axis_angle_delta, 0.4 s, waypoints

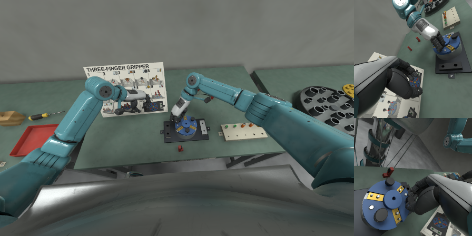R 429 -44 102, 1 -1 -100, -55 83 -2, 14, tips 14 33 124, 24 62 125, 6 62 124. L 466 138 172, 0 0 -100, -64 76 0, 30, tips 15 -24 124, 24 -70 125, 6 -69 125. Base. Camera 96 -6 651, 53 -4 -85, -8 -100 0

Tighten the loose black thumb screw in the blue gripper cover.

right position: -0.1 0.0 0.0; rotation: 0.02 0.00 -1.00 52.4; gripper: 0.1; thumb: 0.4 1.2 -0.3; index: -0.1 -0.5 -0.1; middle: 0.0 -0.5 -0.1
left position: -0.1 0.0 0.0; rotation: 0.41 0.21 -0.88 0.2; thumb: 0.0 0.0 0.0; index: 0.0 0.0 0.0; middle: 0.0 -0.1 0.0
base: 0.0 0.1 0.0
